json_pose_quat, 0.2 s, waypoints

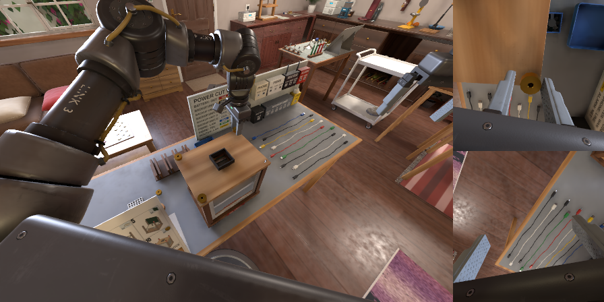R 520 -361 1232, 0 0 -100, 0 100 0, 110. L 587 72 1041, 0 0 -100, 81 59 0, 35. Base. Head 12 50. Camera 126 16 1455, 63 13 -77, 21 -98 0
{"right": {"position": [0.520, -0.361, 1.232], "rotation": [0.000, 0.000, -1.000, 0.000], "gripper": 0.110}, "left": {"position": [0.587, 0.072, 1.041], "rotation": [0.001, 0.454, 0.891, 0.002], "gripper": 0.035}, "base": [0.000, 0.000, 0.000], "head": [0.207, 0.874]}

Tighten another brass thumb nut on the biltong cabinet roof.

{"right": {"position": [0.520, -0.360, 1.232]}, "left": {"position": [0.587, 0.073, 1.042], "rotation": [0.001, 0.652, 0.758, 0.002], "gripper": 0.013}}
